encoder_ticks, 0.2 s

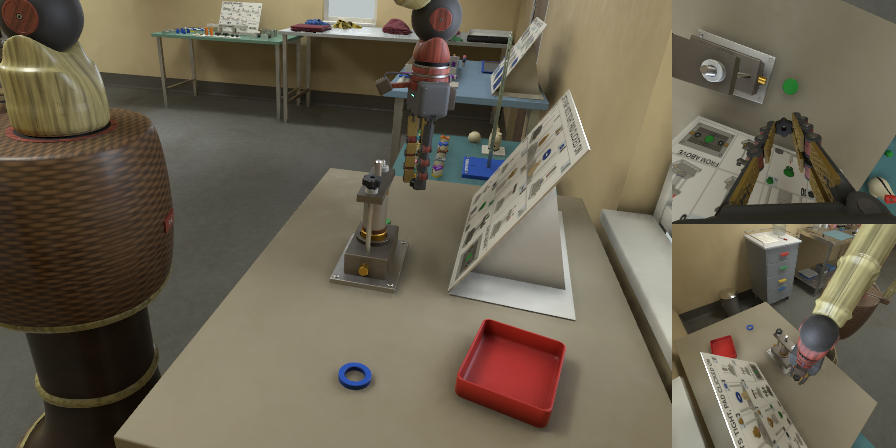R joints 2 32 24 78 0 45 -7, 685 -18 923, -1 0 -100, -9 100 0, 27. Torso joints 256. Base. Camera 495 -913 1263, 4 89 -44, 100 -3 3
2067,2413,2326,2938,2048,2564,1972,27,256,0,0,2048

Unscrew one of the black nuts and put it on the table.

2054,2454,2336,2913,2047,2531,2288,17,256,0,0,2048
